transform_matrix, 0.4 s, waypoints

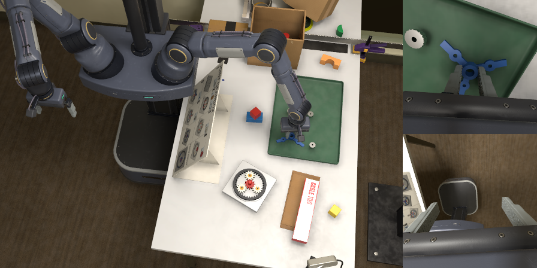R 409 -176 439, 0 0 -100, 0 -100 0, 110. L 202 649 24, 0 0 -100, 15 -99 0, 26. Base. Camera 1100 454 1792, -44 -9 -90, -13 99 -4
right matrix: 1.000 0.000 -0.002 0.409 0.000 -1.000 -0.001 -0.176 -0.002 0.001 -1.000 0.439; gripper: 0.110
left matrix: 0.989 0.145 0.002 0.202 0.145 -0.989 -0.001 0.649 0.002 0.002 -1.000 0.024; gripper: 0.026
base: 0.000 0.000 0.000

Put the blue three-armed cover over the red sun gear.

right matrix: 1.000 0.000 -0.001 0.409 0.000 -1.000 0.000 -0.176 -0.001 0.000 -1.000 0.439
left matrix: 0.988 0.154 0.002 0.209 0.154 -0.988 0.000 0.643 0.002 0.001 -1.000 0.075; gripper: 0.000
